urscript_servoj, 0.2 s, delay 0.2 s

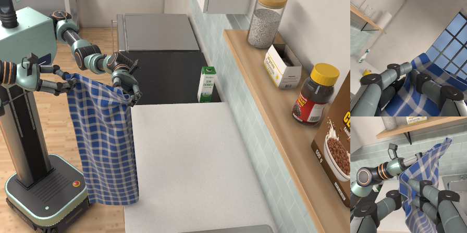R joints 91 17 61 66 -100 73, 671 -201 1558, 51 79 -34, 79 -59 -19, 0, tips 0 -8 146, 12 6 148, -12 6 148. L joints 85 -20 36 45 -29 87, 823 -116 1525, 75 -64 17, -60 -55 59, 0, tips 0 8 146, 12 -3 148, -12 -4 146. Torso joints 794. Camera 1348 -702 2194, -38 62 -68, 80 59 9
servoj([1.5859, 0.2953, 1.0577, 1.1599, -1.7507, 1.2818]) # right
rq_move(255) # right
set_thumb([0.000, -0.008, 0.146]) # right
set_index([0.012, 0.006, 0.148]) # right
set_middle([-0.012, 0.006, 0.148]) # right
servoj([1.4869, -0.3499, 0.6318, 0.7869, -0.5125, 1.5204]) # left
rq_move(255) # left
set_thumb([0.000, 0.008, 0.146]) # left
set_index([0.012, -0.003, 0.148]) # left
set_middle([-0.012, -0.004, 0.146]) # left
set_torso([0.794])

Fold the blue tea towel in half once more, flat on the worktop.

servoj([1.5859, 0.2958, 1.0584, 1.1609, -1.7512, 1.2822]) # right
set_thumb([0.000, 0.011, 0.136]) # right
set_index([0.012, -0.010, 0.140]) # right
set_middle([-0.012, -0.010, 0.140]) # right
servoj([1.4872, -0.3500, 0.6316, 0.7857, -0.5124, 1.5213]) # left
set_thumb([0.000, -0.011, 0.136]) # left
set_index([0.012, 0.012, 0.140]) # left
set_middle([-0.012, 0.008, 0.140]) # left
